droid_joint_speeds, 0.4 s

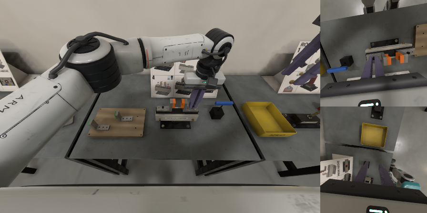R joints 146 63 -130 90 -67 102 -68, 427 -422 1158, 0 0 -100, -100 1 0, 40. L joints 94 -18 -93 54 -84 89 71, 451 -151 983, 0 0 -100, 2 100 0, 9. Torso joints 402. Base. Head 0 52. Camera 145 0 1364, 62 0 -79, 0 -100 0

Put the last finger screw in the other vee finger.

[0.00, 0.00, 0.00, 0.00, 0.00, 0.00, 0.00, 0.69, -0.03, 0.00, -0.02, 0.00, -0.02, -0.03, 0.00, 0.95, 0.000, 0.000, 0.000, 0.000, 0.00, 0.00]
